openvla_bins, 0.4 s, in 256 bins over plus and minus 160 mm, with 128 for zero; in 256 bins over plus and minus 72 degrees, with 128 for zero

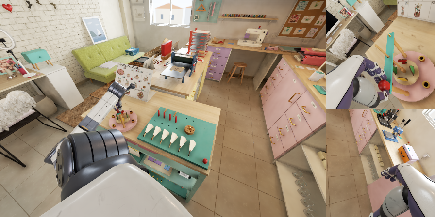R 446 151 276, 0 74 67, 93 -25 28, 96, tips 15 -12 123, 21 106 124, 4 106 125, -13 107 122, -28 104 102. L -289 7 763, 0 75 66, 76 43 -49, 20, tips 15 -28 124, 24 -63 126, 6 -64 125, -10 -40 66, -21 -39 60. Head 51 42. Camera 719, 0 -74 -67

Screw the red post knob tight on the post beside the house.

128 128 128 128 128 128 255 128 128 128 128 128 128 128 128 128 128 128 128 128 128 128 128 128 129 128 182 175 4 131 103 117 126 139 123 127 138 122 128 128 126 128 128 126 128 128
